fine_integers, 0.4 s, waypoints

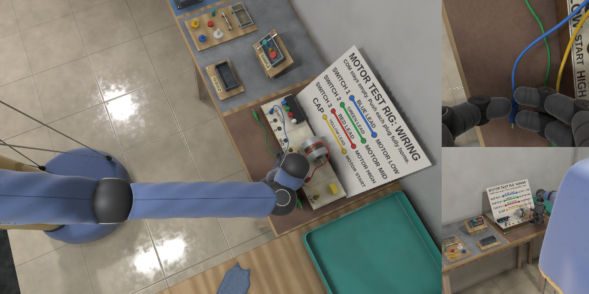R 905 -457 33, 0 0 -100, 97 -24 0, 3, tips 0 -16 159, 15 8 161, -15 11 161. Base. Camera 654 -548 1081, 11 27 -96, 92 -39 0
90479,-45686,3285,24745,19343,2,278,0,-1576,15885,1517,755,16095,-1517,1149,16068,0,0,0

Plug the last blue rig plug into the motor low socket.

90381,-44514,5510,24277,17026,2538,0,0,-613,15347,1517,-8,15691,-1517,401,15668,-2,4,-5
